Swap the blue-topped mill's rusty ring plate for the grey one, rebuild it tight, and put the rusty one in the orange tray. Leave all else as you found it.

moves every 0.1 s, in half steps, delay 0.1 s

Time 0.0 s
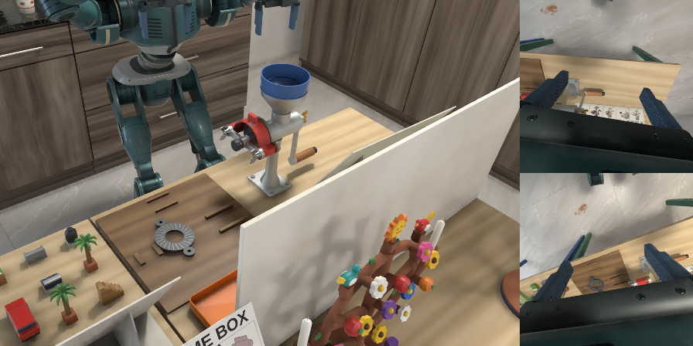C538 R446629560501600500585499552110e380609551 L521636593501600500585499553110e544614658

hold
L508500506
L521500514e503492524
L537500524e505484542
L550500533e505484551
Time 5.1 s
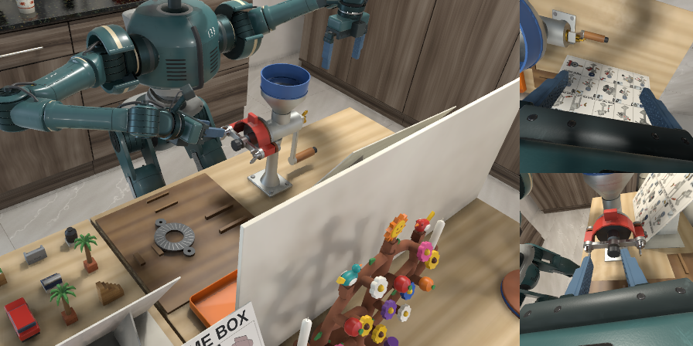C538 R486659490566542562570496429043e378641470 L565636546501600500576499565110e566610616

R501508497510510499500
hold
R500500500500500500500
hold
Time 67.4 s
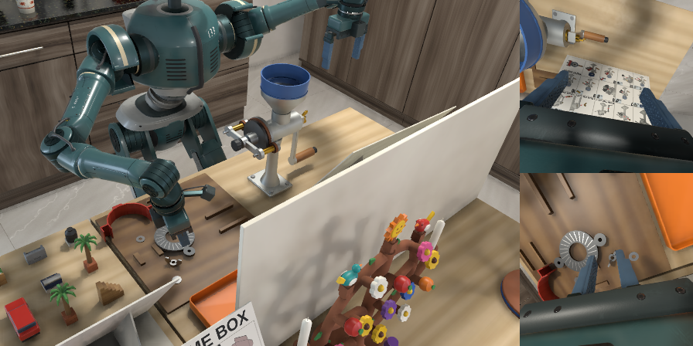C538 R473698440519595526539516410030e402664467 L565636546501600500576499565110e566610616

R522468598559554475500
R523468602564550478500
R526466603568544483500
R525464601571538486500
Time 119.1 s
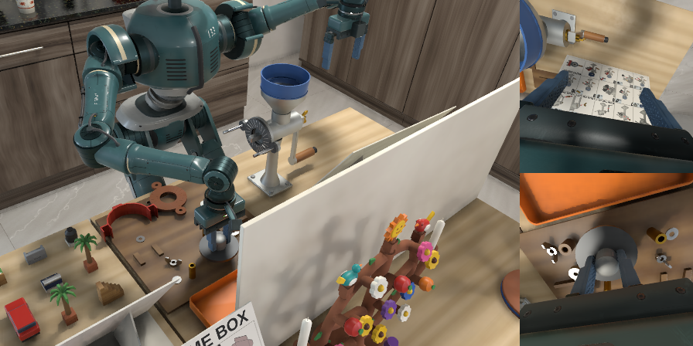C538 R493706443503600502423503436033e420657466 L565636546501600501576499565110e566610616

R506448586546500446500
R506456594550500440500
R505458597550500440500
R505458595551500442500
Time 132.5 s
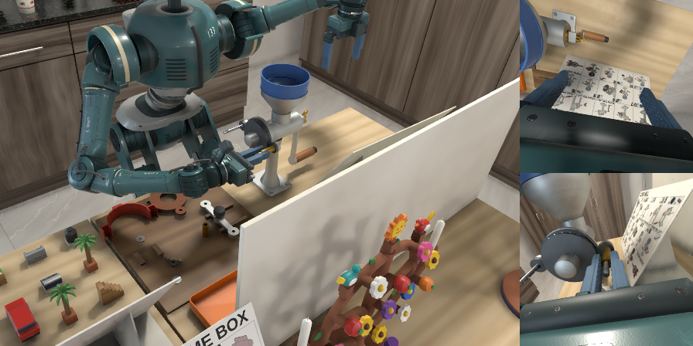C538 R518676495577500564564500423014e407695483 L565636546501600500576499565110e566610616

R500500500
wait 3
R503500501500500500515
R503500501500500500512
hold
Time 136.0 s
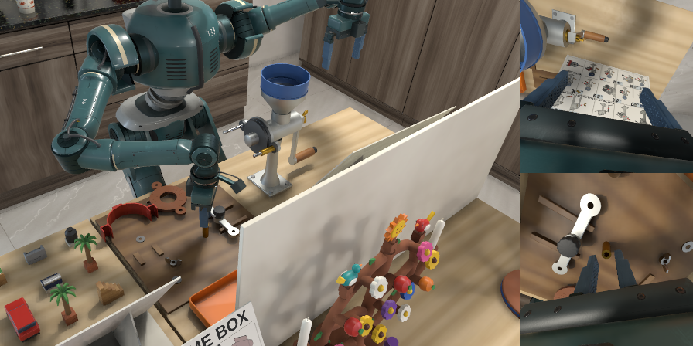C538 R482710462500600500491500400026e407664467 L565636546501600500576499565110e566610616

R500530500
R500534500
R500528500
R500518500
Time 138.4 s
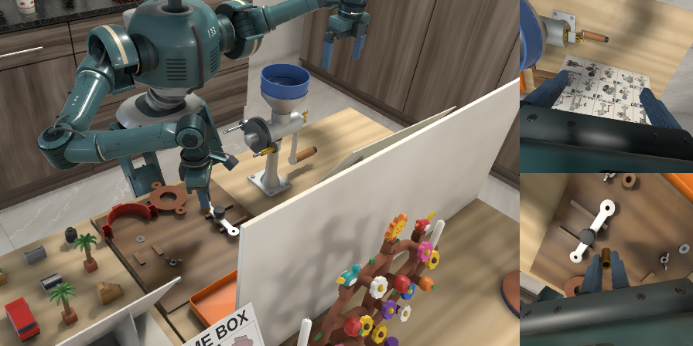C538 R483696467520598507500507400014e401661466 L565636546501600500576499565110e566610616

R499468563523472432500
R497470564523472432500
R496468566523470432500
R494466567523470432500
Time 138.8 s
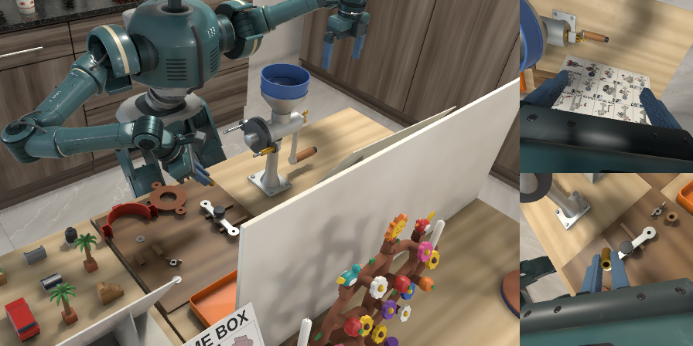C538 R482689481561574530527516405014e378663473 L565636546501600500576499565110e566610616

R492464568525470432500
R491464564525472432500
R492464561521474435500
R499466563520478437500
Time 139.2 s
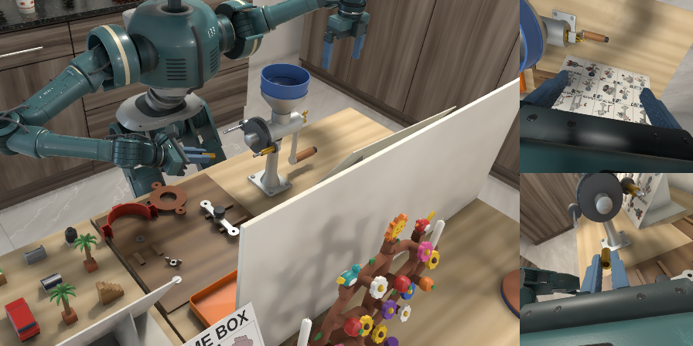C538 R480681495579530554553510416014e364665482 L565636546501600500576499565110e566610616

R511472562517482448500
R521484548510488472500
R525494532503496491500
R516500516
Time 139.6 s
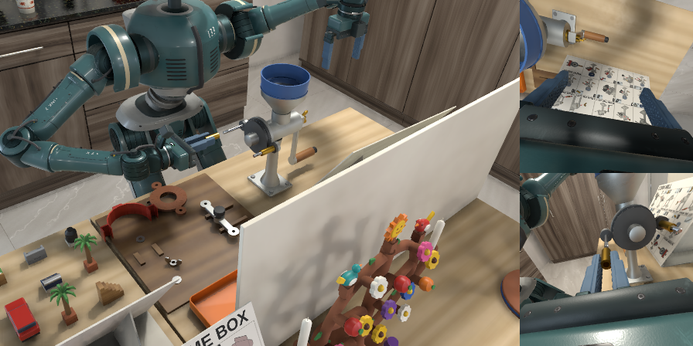C538 R483676507577500564564500423014e366678486 L565636546501600500576499565110e566610616

hold
R500500500
hold
hold
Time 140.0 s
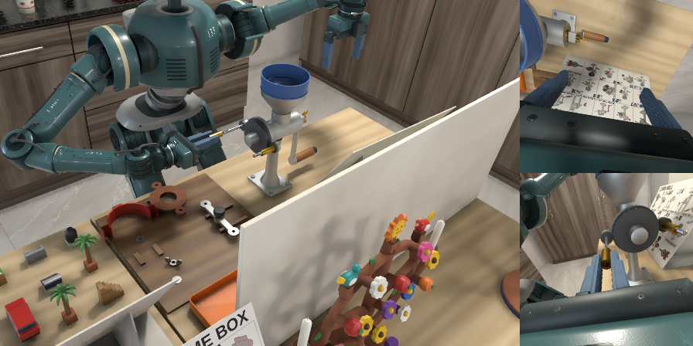C538 R484676508577500564564500423014e368680486 L565636546501600500576499565110e566610616

hold
hold
R504500501
R508500504
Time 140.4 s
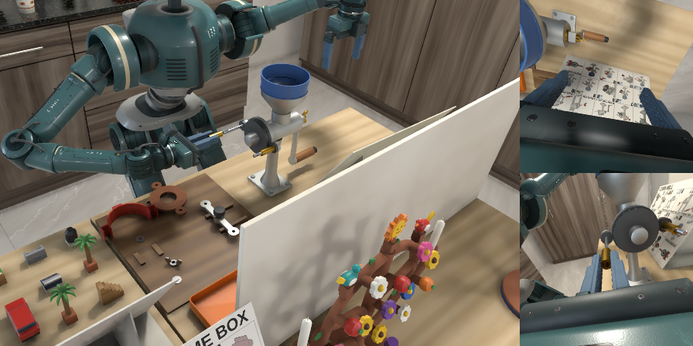C538 R484676508577500564564500423014e368680486 L565636546501600500576499565110e566610616

R508500506
R506500506
R506500505
R508500506
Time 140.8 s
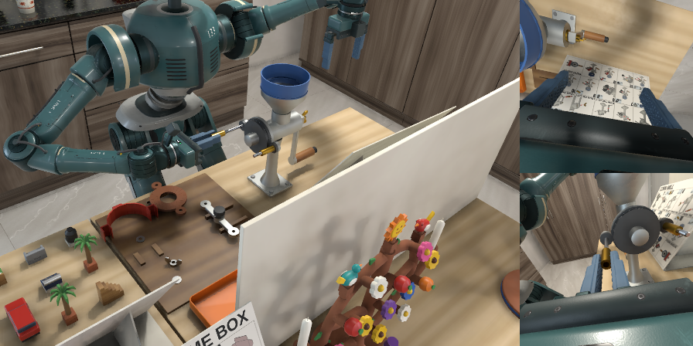C538 R486676509577500564564500423014e369681486 L565636546501600500576499565110e566610616

R508500506
R506500505
hold
hold
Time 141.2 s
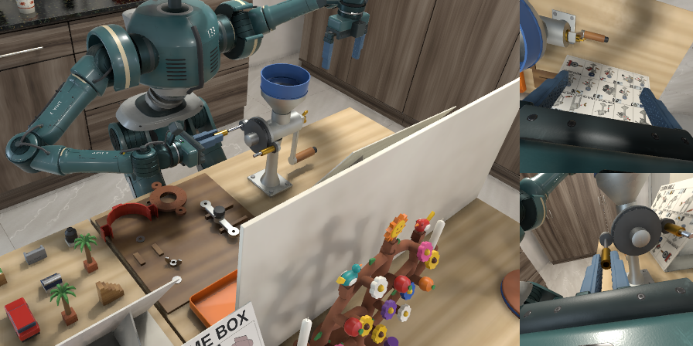C538 R487676510577500564564500423014e370682485 L565636546501600500576499565110e566610616

hold
R512500511
R526500521
R531498526
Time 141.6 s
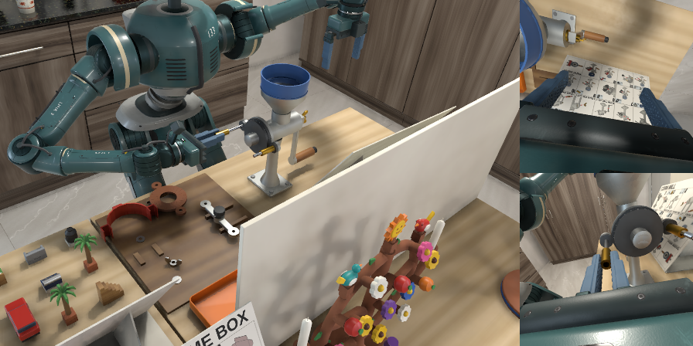C538 R489676512577500564564500423014e371682485 L565636546501600500576499565110e566610616

R531498526
R531500524
R526500521
R520500517
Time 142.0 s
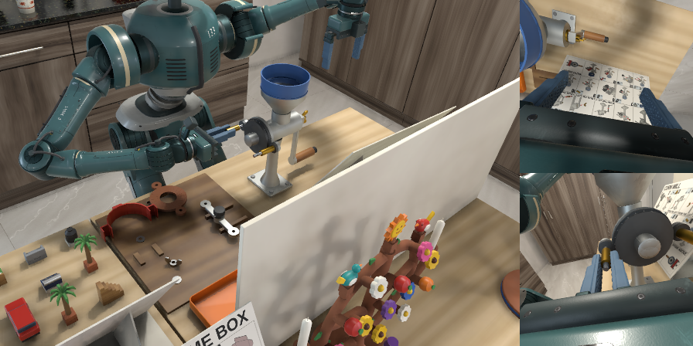C538 R496676517577500564564500423014e378686484 L565636546501600500576499565110e566610616

R514500510
hold
R503500503
hold
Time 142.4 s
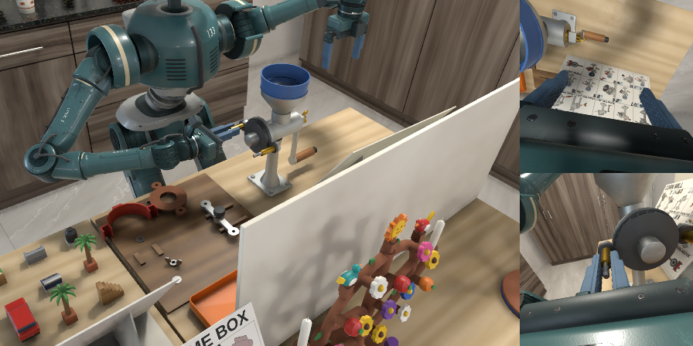C538 R498676519577500564564500423014e381687483 L565636546501600500576499565110e566610616

hold
hold
hold
hold
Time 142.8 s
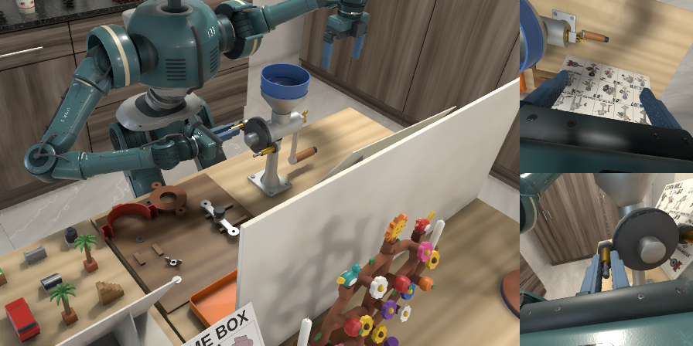C538 R498676519577500564564500423014e381687483 L565636546501600500576499565110e566610616

hold
R500500500
hold
hold
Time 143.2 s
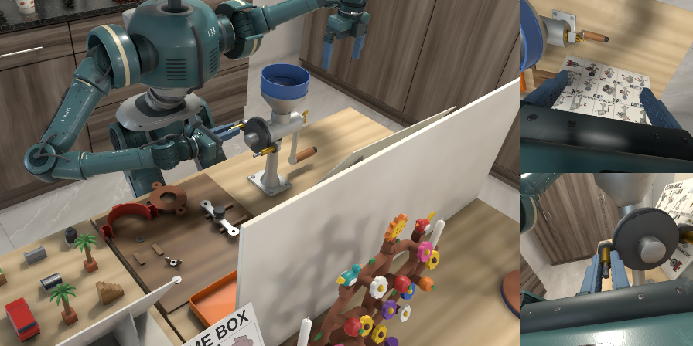C538 R498676519577500564564500423014e381687483 L565636546501600500576499565110e566610616

hold
R501500502500500500516
hold
hold
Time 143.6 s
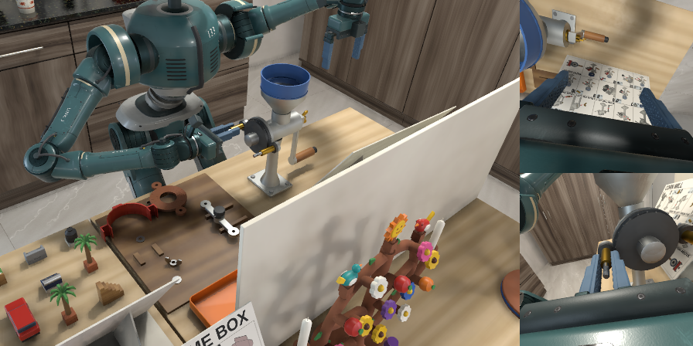C538 R498676519577500564564500423021e381687483 L565636546501600500576499565110e566610616

hold
R499500498
R486500488
R468500472
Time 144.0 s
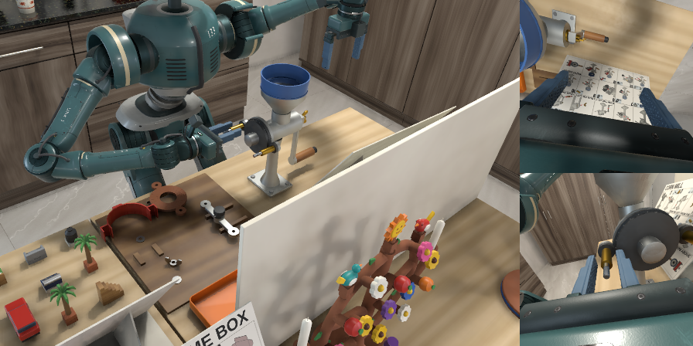C538 R498676519577500564564500423030e381687483 L565636546501600500576499565110e566610616

R448500455
R434502443501500504500
R446512441501506525500
R466524444503514551500
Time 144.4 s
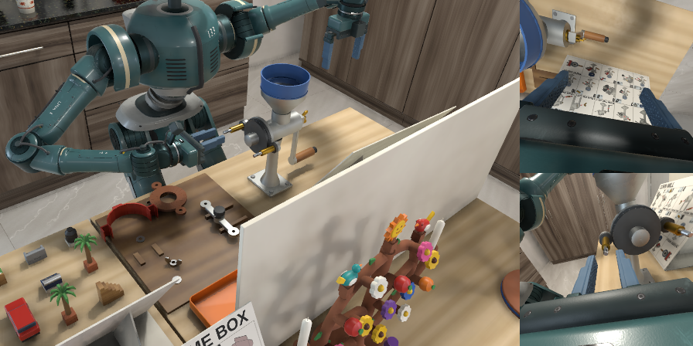C538 R486677508577503563563503422030e370682485 L565636546501600500576499565110e566610616

R487532452505520570500
R498534459505524576500
R503534461505528576500
R503534461505530576500
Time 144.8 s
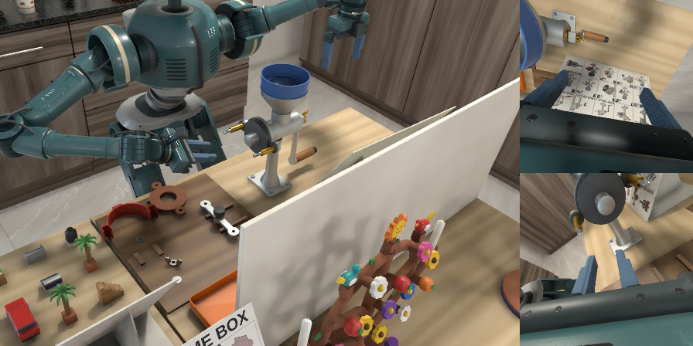C538 R483683498575541552541534415030e366665480 L565636546501600500576499565110e566610616

R505532461502536575500
R505532463499542571500
R506530465494548567500
R506528465491552564500
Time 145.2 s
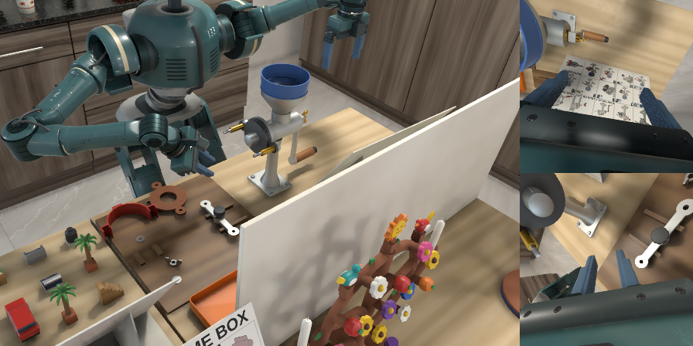C538 R484690490554577535493545411030e378662472 L565636546501600500576499565110e566610616

R506526467487554560500
R506526467485556559500
R505532469482556556500
R504540474483552553500
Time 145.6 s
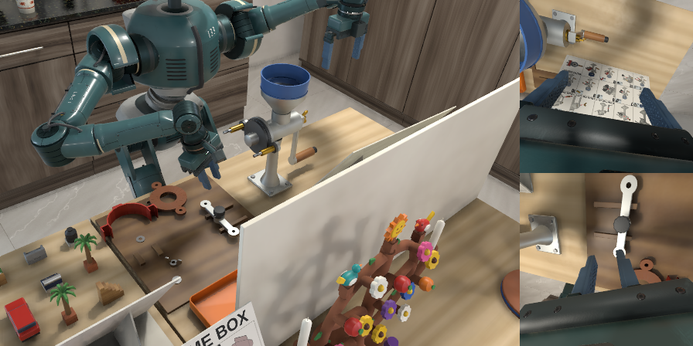C538 R485696483522597510442521421030e398660466 L565636546501600500576499565110e566610616

R502548485488536535500
R500550494493518517500
R499536498
R500514500
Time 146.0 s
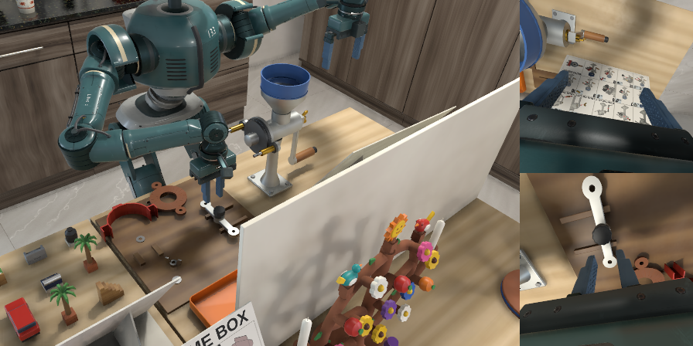C538 R485707480500600500423500436030e412660466 L565636546501600500576499565110e566610616

hold
hold
hold
hold
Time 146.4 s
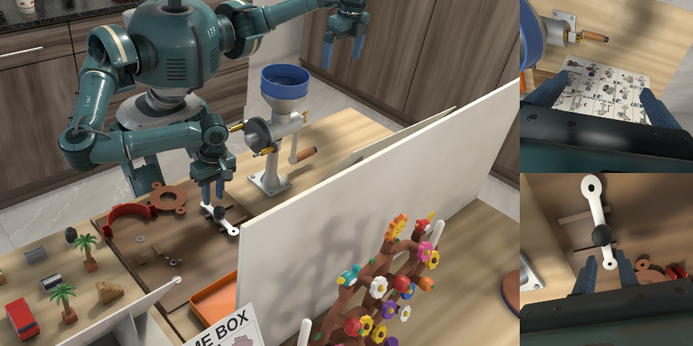C538 R486707480500600500423500436030e412661466 L565636546501600500576499565110e566610616

hold
R500514500
R500530500
R501538502
